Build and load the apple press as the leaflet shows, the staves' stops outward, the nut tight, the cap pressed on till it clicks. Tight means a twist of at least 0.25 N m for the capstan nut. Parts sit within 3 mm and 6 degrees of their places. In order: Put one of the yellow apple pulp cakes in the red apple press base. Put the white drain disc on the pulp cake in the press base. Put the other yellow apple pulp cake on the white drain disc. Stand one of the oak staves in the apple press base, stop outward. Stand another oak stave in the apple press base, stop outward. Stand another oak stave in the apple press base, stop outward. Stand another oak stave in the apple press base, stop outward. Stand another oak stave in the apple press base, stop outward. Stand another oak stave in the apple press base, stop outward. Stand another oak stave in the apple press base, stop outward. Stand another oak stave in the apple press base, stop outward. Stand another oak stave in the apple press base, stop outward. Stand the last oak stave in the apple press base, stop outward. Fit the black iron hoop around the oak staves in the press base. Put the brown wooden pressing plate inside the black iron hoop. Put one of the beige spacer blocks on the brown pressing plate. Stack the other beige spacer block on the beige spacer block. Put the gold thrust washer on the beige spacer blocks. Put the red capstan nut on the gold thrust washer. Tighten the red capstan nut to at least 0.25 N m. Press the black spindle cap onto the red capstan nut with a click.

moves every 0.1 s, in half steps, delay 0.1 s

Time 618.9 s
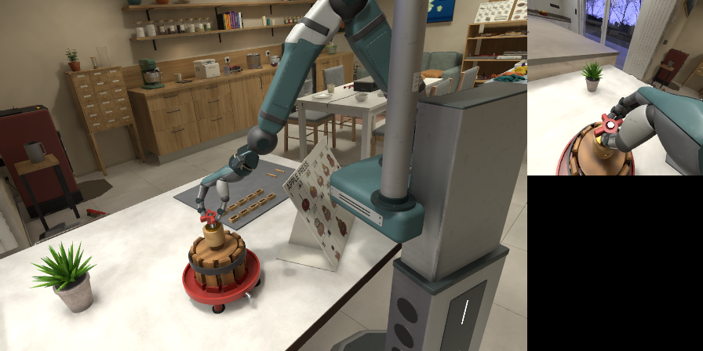C524 R455604424479589459412500547027t515525624i524564625m507570626e543486437

R500502500t500496500i500505500m500505500
Rt500490500i500514500m500511500
Rt500485500i500521500m500517499
Rt500488500i500516500m500510499
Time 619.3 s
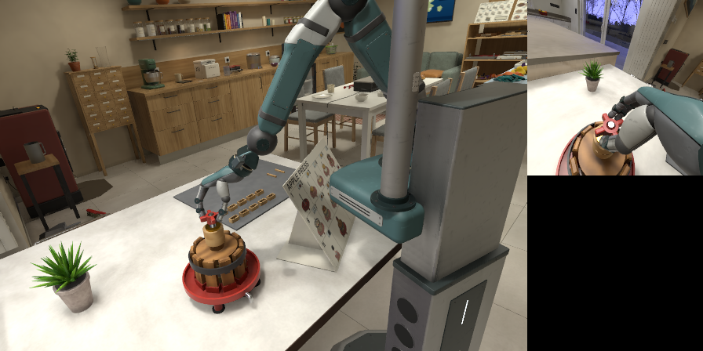C524 R455604424479589460412500547042t515518624i524573625m507578626e543486437

Ri500508500
Rt500498500i500501500
R500500500
R499500499506494500500
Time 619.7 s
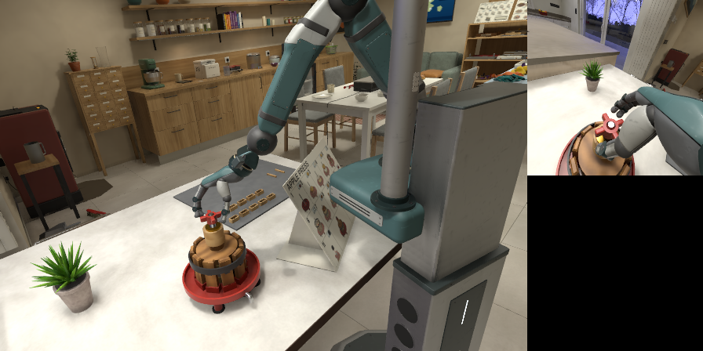C524 R455604424479589460412500547061t515509624i524585625m507585625e543486437

R494498495514484496500
R491498489525470496500
R486498482536456492500
R485498478542446492500
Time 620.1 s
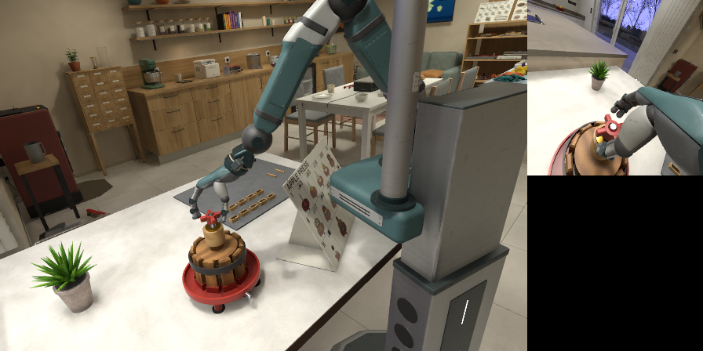C524 R454604423487594469405497533061t515509624i524585625m507585625e542486437

R485498478543444490500
R488498481536450492500
R491498486527462494500
R492500488515476498500
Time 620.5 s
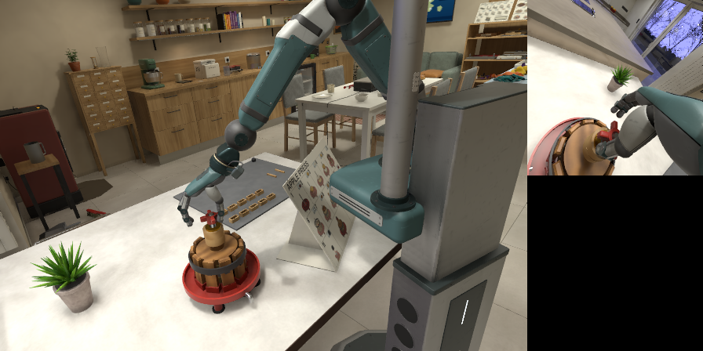C524 R451604420500600495400499495061t515509624i524585625m507585625e540488435

R489500482506488500500
R479500481
R466500484500498500500
R459500495
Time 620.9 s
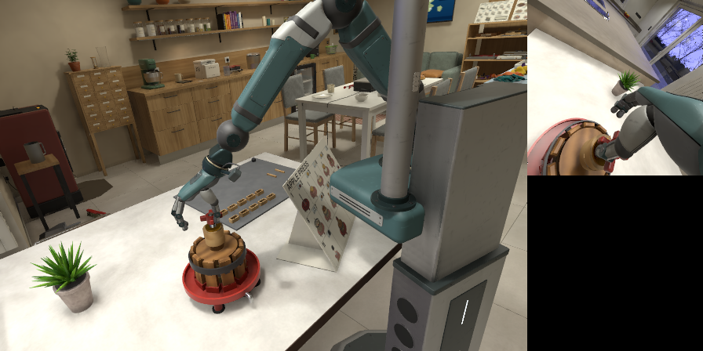C524 R447604417501600500401501486064t514506624i524585625m507585625e537490433

R457500513499504501500t502505500
R466500529499508501500
R480500541500508500500t498506500
R496502547500508500500t497504500
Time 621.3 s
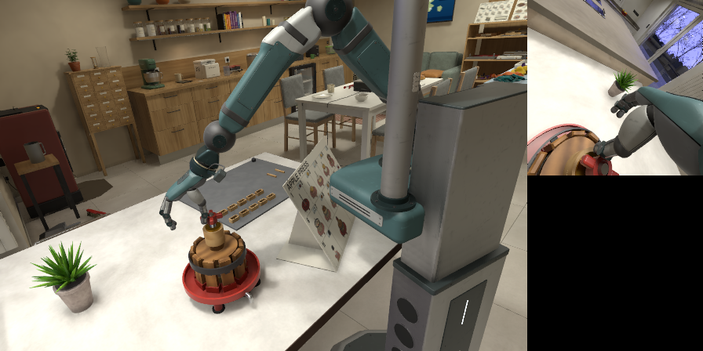C524 R440604421501600500400501490060t518509624i524585625m507585625e533493435

R514502544500508500500t496503500
R532502533500506500500t495500500
R542500519t495498500
R545500500501498501500
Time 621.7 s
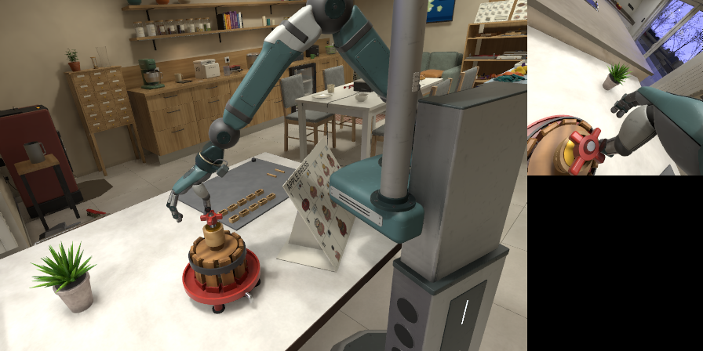C524 R445604428501600500400501495056t514514624i524585625m507585625e536490437

R540502482500494500500t498495500
R530502466500492500500t500494500
R516500455500492500500t502494500
R497500455500492500500t503495500
